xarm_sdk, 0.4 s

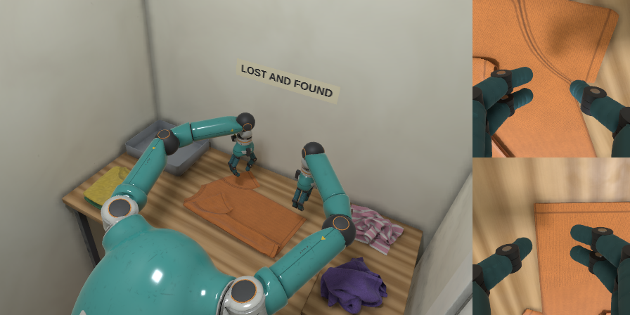R 620 -136 905, 0 -1 -100, -100 -1 0, 37, tips 0 -27 146, 12 26 146, -12 26 147. L 636 152 899, 0 1 -100, 91 -42 0, 35, tips 0 27 146, 12 -26 147, -12 -25 147. Base. Camera -328 -466 1885, 65 44 -63, 58 -81 4
right.set_servo_cartesian([619.8, -136.0, 905.2, 179.9, -0.3, -89.7])
right.set_gripper_position(246)
right.move_thumb(0.0, -27.3, 145.7)
right.move_index(11.5, 26.4, 146.5)
right.move_middle(-11.5, 26.2, 146.7)
left.set_servo_cartesian([636.1, 151.5, 898.8, -179.8, -0.2, 65.1])
left.set_gripper_position(238)
left.move_thumb(0.0, 26.9, 145.7)
left.move_index(11.5, -25.5, 146.8)
left.move_middle(-11.5, -25.4, 146.6)
base.move(0.0, 0.0, 0.0)

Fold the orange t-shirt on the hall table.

right.set_servo_cartesian([619.9, -137.9, 897.0, 179.9, -0.3, -89.7])
right.set_gripper_position(235)
right.move_thumb(0.0, -26.3, 145.7)
right.move_index(11.5, 25.8, 146.5)
right.move_middle(-11.5, 26.1, 146.7)
left.set_servo_cartesian([652.7, 150.9, 892.8, -179.8, -0.2, 63.7])
left.set_gripper_position(237)
left.move_thumb(0.0, 26.3, 145.6)
left.move_index(11.5, -25.3, 146.7)
left.move_middle(-11.5, -24.8, 146.5)
base.move(0.3, 0.0, 0.0)
